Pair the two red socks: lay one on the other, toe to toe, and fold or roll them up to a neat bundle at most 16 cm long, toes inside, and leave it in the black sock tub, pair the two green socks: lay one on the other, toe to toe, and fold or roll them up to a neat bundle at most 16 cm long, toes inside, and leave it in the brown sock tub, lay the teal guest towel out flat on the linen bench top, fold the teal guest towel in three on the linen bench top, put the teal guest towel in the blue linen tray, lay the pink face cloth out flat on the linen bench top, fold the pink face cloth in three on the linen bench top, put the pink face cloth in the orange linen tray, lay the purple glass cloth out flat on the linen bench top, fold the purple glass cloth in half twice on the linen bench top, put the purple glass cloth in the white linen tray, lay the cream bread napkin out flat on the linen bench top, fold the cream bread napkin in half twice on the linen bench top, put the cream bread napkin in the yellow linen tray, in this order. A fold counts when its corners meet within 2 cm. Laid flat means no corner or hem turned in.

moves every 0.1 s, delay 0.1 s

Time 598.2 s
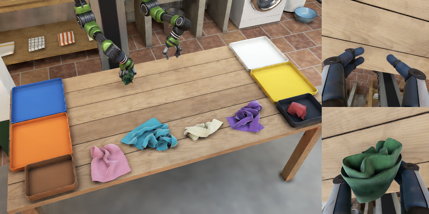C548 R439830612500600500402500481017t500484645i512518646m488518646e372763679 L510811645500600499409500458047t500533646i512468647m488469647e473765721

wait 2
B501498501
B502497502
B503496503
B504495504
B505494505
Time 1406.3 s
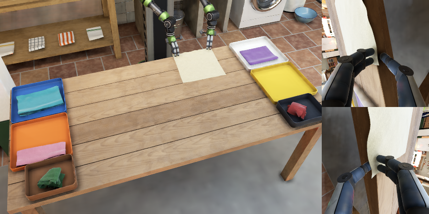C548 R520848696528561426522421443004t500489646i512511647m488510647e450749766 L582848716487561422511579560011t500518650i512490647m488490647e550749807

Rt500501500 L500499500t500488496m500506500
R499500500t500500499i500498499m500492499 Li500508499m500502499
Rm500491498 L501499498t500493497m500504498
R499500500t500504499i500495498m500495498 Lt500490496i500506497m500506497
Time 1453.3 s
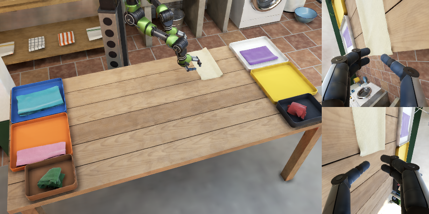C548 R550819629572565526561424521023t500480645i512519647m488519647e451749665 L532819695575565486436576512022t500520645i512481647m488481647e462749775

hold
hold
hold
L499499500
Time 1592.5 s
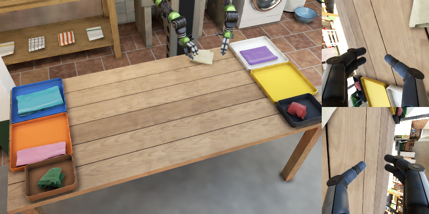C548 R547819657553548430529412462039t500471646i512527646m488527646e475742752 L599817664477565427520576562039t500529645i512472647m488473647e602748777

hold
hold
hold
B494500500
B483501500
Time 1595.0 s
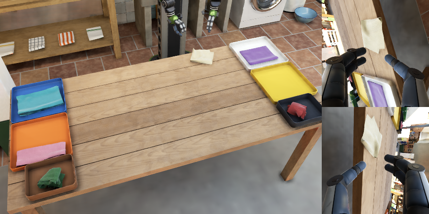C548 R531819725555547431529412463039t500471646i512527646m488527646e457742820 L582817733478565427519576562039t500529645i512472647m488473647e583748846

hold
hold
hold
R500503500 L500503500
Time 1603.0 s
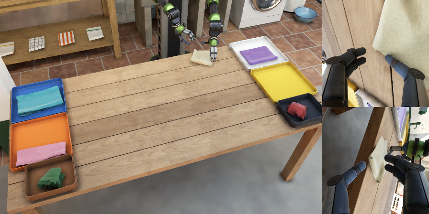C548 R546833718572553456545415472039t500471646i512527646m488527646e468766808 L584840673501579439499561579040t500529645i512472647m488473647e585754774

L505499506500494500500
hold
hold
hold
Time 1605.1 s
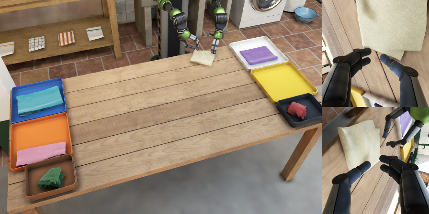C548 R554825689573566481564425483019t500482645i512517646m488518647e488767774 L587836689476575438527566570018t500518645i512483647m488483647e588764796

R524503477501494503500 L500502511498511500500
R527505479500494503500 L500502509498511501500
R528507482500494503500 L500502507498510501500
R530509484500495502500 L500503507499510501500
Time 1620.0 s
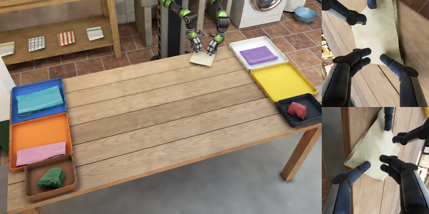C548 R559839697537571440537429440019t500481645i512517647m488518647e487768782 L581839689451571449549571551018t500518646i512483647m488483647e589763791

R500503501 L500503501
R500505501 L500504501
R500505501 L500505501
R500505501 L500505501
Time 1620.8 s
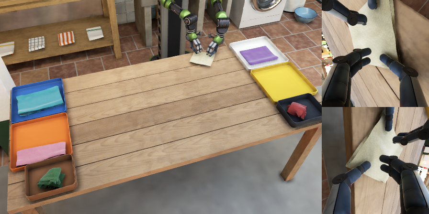C548 R559842698537571440537429440019t500482645i512517647m488518647e487768782 L581842689451571449549571551017t500518645i512483647m488483647e589762791

hold
L500501501500499500500
R499500501 L500501502t500502501
R499500501500499500500t500499501 L500500503500498500500
R499500501500498500500 L500500505500497500500t500503501
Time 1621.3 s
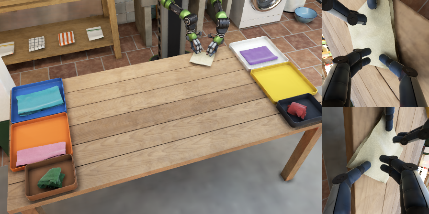C548 R559842698537571440537429440018t500482645i512517647m488518647e487768782 L581842690452571448549571551016t500516645i512483647m488483647e589762791

R499500502500497500500 L499500506500496500500t500504501
R498500502500496500500 L500500508500495500500
R498500502500496500500 L500500509500495500500t500504501
R498500502500496500500 L500501510500494500500t500504501
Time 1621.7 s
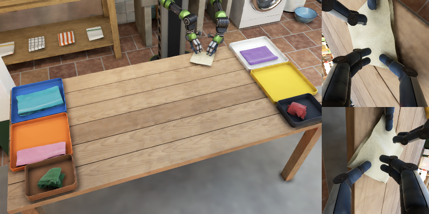C548 R558842698539571441539430441018t500483646i512517647m488518647e487768782 L582842691454571446546571553017t500517645i512483647m488483647e589763793

R498500502500496500500 L499501511500494500500t500505501
R498500502500496500500 L499501511500493500500
R498500502500496500500 L499500511500493501500
R498499503499496500500t500497501 L499501511500494501500t500505501
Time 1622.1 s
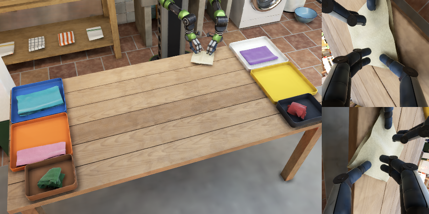C548 R558842698542571443542430443018t500483646i512517647m488518647e487768782 L582842694458571443543571556017t500517645i512483647m488483647e588765797

R499499502499496500500 L499501510500494500500
R499499502500496500500t500497500 L499501510500494500500
R499500501500496500500 L499501509
L499501507501496500500t500505502
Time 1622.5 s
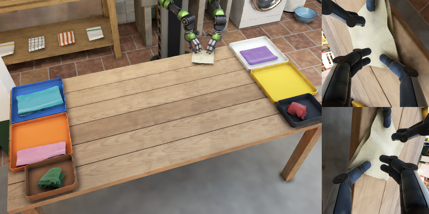C548 R558842699544571445544429445018t500482645i512517647m488518647e486768783 L581842696462570440538571559017t500518645i512483647m488483647e588766801

R499500501 Lt500506502
hold
Rt500497501 L500501503
L500501503500500500500
hold
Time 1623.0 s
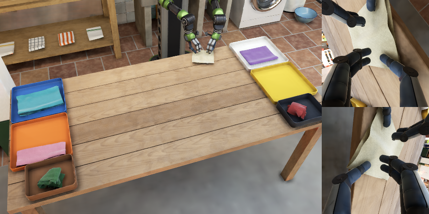C548 R557842699545571446545429446018t500482645i512517647m488518647e486768783 L581842697463571440537571560018t500518645i512483647m488483647e587766803

hold
R500500501500499500500 L500501503
R500500501500498500500 L500501504500499500500
R499500502500497500500 L499501506500498500500
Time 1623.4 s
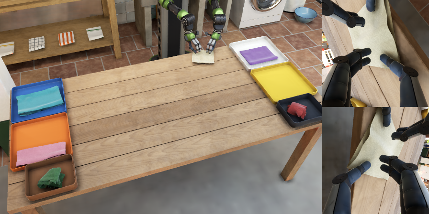C548 R557842699545571446545429446019t500482645i512517647m488518647e486768783 L581842698463571439537571560018t500518645i512483647m488483647e587766804

R499500502499496499500t500497501 L499501508500497500500
R498500502499495499500 L499501509500496501500
R498500502499494499500 L499501510499496501500
R498500502499493500500 L498501511499496501500
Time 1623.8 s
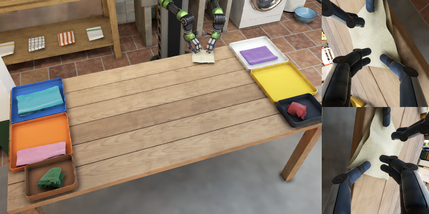C548 R557842699548570447547429448019t500482645i512517647m488518647e485768784 L581842699465570438535571561018t500518646i512483647m488483647e587767806

R498500503500493500500 L498501511499496500500
R498500503500494500500t500497502 L498501511500496500500
R498500502500494499500 L498502511500496500500
R498500502499494499500 L498502511500496500500
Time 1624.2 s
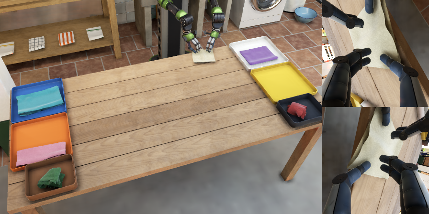C548 R557842700552570451551429452019t500481645i512517647m488518647e485768784 L581842702467570436532572562018t500518646i512483647m488483647e587767810

R498501502499494499500t500497501 L497502511499496500500
R498501502499494500500 L497501511499496501500
R498500503499494500500 L497501511499496501500
R498500503499494500500t500497500 L497501511500496501500
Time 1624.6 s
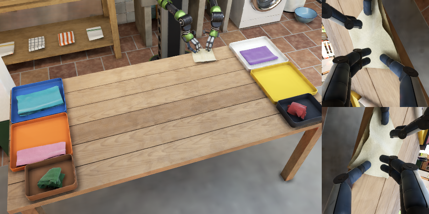C548 R556842700556569454553428456018t500482646i512517647m488518647e484768785 L580842705470569434529572563018t500518645i512483647m488483647e586768814

R498500502500494499500 L497501510500496500500
R499500501500495499500 L497501509500496500500
R499500501500495499500 L497501508
R499500502499496500500 L497501508499497500500
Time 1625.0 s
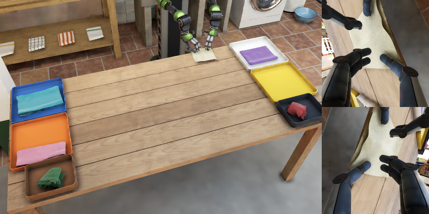C548 R556842701559569457555427459018t500482645i512517647m488518647e483768785 L580842707473569433526573564018t500518645i512483647m488483647e586768817

R499500502499497500500t500497501 L498501507
R499500502500498500500
hold
hold
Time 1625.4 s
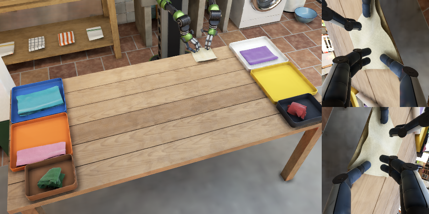C548 R556842701561568459557427462019t500482645i512517647m488518647e483768785 L579842709474568431524573563018t500518646i512483647m488483647e586768819

Rt500497501
hold
Lt500506501
Rt500496501
R500499500 L500500502
R500497500 L500499502
R500494500 L500496502t500505502
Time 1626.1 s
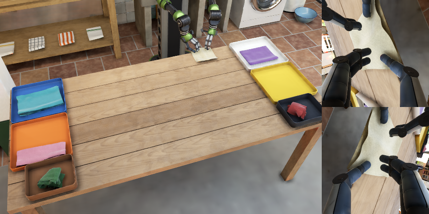C548 R556842701561568460557427462019t500481646i512517647m488518647e483768785 L579842709474568431524573563019t500519645i512483647m488483647e586768820

R499492501 L500493502
R497487503499501499500 L501488505499498501500
R494484505498502498500t500502499 L502484508498497501500t500501500
R489484509497503497500t500503499 L504484513497495501500t500497499
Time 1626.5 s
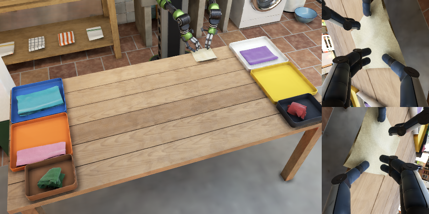C548 R555839702561568459556427462022t500478646i512517647m488518647e483768786 L579839710475568431523574564023t500523647i512483647m488483647e585768821

R485486512497504497500 L504486517496494501500t500496499
R486487515497506496500 L503488520495493501500t500496499
R488487517497508496500t500501500 L501487520495492502500
R493489516497507496500 L499488517496493502500
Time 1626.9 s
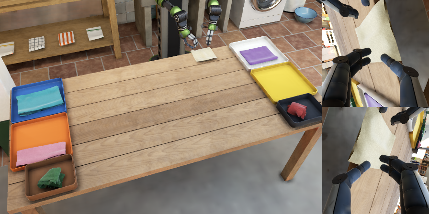C548 R551834705561565454552424461019t500481646i512517647m488518647e478768792 L580835715479565427518576562019t500519646i512483647m488483647e585768828

R496492513498506497500 L498491513497494501500
R498495508 L498495508
hold
L499499502
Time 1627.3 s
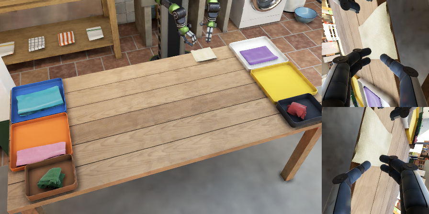C548 R550832709560562449547421460019t500482646i512517647m488518647e474768798 L580832719483562423514578560019t500519646i512483647m488483647e585768835

hold
hold
Lt500509500i500507500m500508500
Lt500520501
Lt500528503m500506500
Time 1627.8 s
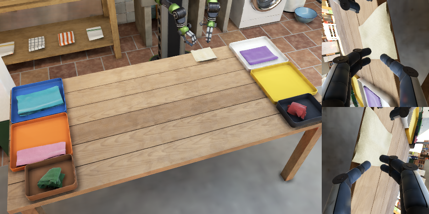C548 R550832709560562449547421460019t500482646i512517647m488518647e474768798 L580832719483562423514579560019t500520646i512484647m488484647e585768836

Lt500528501
Lt500528498
Lt500528495i500501500
Lt500523495
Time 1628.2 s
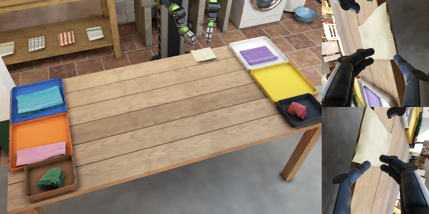C548 R550832709560562449547421460019t500482646i512517647m488518647e474768798 L580832719483562423514579560046t500553648i512490647m488490647e585768836

Lt500517495
Lt500513496
Lt500511496
Lt500510496
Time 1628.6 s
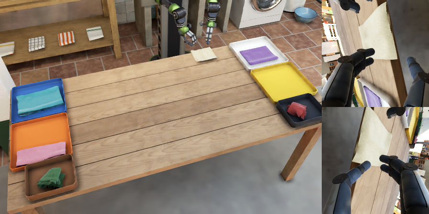C548 R550832709560562449547421460019t500482646i512517647m488518647e474768798 L580832719483562423514579560071t500578642i512490647m488490647e585768836

Lt500509496
Lt500509496
Lt500508495
Rt500488500i500493500m500492500 Lt500506496
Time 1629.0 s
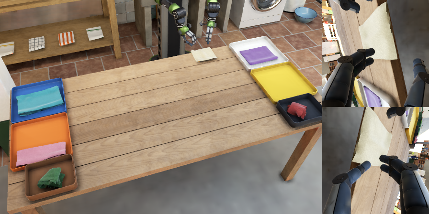C548 R550832709560562449547421460019t500482646i512517647m488518647e474768798 L580832719483562423514579560083t500591637i512490647m488490647e585768836

Rt500479502 Lt500504497
Rt500472503
Rt500472501i500497500
Rt500472498
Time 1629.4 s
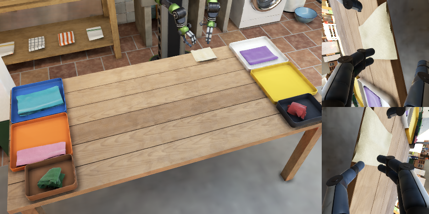C548 R550832709560562449547421460031t500463648i512511647m488511647e474768798 L580832719483562423514579560090t500597633i512490647m488490647e585768836

Rt500472495
Rt500477495
Rt500482495
Rt500486495
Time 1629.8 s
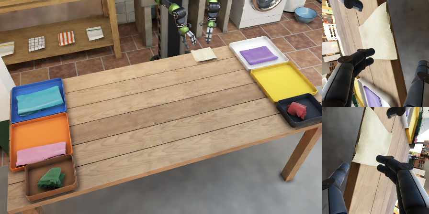C548 R550832709560562449547421460064t500429645i512510647m488510647e474768798 L580832719483562423514579560090t500597632i512490647m488490647e585768836

Rt500487495
Rt500489495
Rt500490494
Rt500491494
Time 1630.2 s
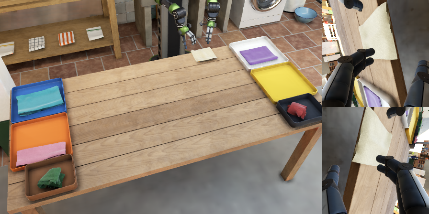C548 R550832709560562449547421460081t500412638i512510647m488510647e474768798 L580832719483562423514579560090t500597632i512490647m488490647e585768836

hold
hold
R501504499 L500503499
R503509497 L500508497
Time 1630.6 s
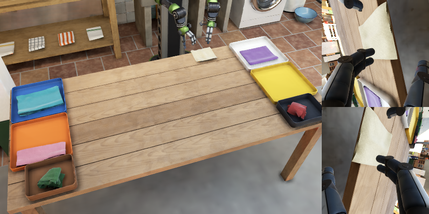C548 R550832709560562449547421460089t500403633i512510647m488510647e474768798 L580832719483562423514579560090t500597633i512490647m488490647e585768836

R504515495 L501515494
R504520495 L502521493
R504524495 L501525493
R503525495 L501525494
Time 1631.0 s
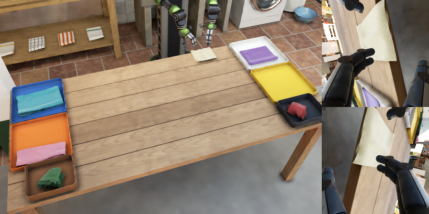C548 R551836707560562449547421460090t500403633i512510647m488510647e475768796 L580836717483562423514579560090t500597633i512490647m488490647e585768833

R502521497 L500522497
R501516498 L500517499
hold
hold
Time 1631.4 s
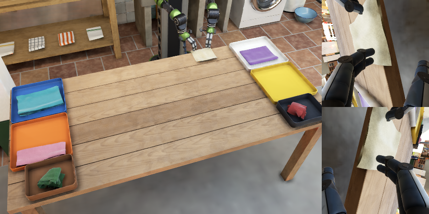C548 R552843706560562449547421460090t500403633i512510647m488510647e477768793 L580843715483562423514579560090t500597633i512490647m488490647e585768830

R500501501 L500501501
hold
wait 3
R500502500 L500502500
R500504499 L500503499
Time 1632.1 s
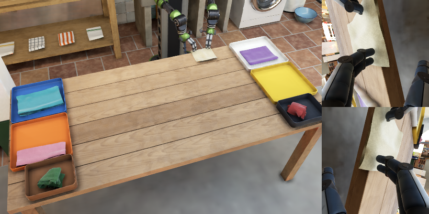C548 R552844706560562449547421460090t500403633i512510647m488510647e478768793 L580845715483562423514579560090t500597633i512490647m488490647e585768829

R501505499 L500505499
R501505499 L501504500
R500504500 L500503500
R500503501 L500502500
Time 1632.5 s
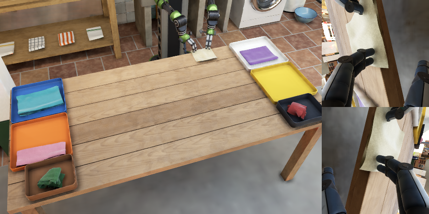C548 R552846705560562449547421460090t500403633i512510647m488510647e478768792 L581846715483562423514578560090t500597633i512490647m488490647e585768828

hold
hold
hold
hold
hold
